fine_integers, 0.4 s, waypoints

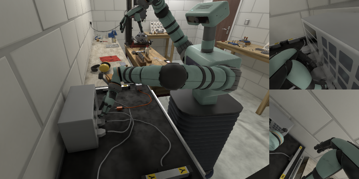R 468 -9 365, 0 0 -100, 100 0 0, 81, tips 13 -10 103, 18 89 104, 3 89 105. L 630 237 50, 56 8 -82, 15 -99 0, 26, tips 13 -13 104, 13 -66 106, 6 -37 62. Base. Camera 519 741 468, -8 -86 -51, -100 8 1
46773,-905,36509,-22194,-22210,41,8060,1259,-1026,10333,1784,8897,10428,338,8946,10526,63026,23662,4960,-29499,-2157,-9160,2586,1302,-1275,10414,1287,-6579,10566,570,-3665,6193,0,0,0

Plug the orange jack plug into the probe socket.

46767,-914,36508,-22193,-22210,53,8060,1259,-1023,10333,1785,8896,10429,338,8944,10527,61930,23333,6723,-29491,-2036,-9340,2600,1290,-1293,10414,1288,-6571,10569,571,-3667,6205,2,0,0
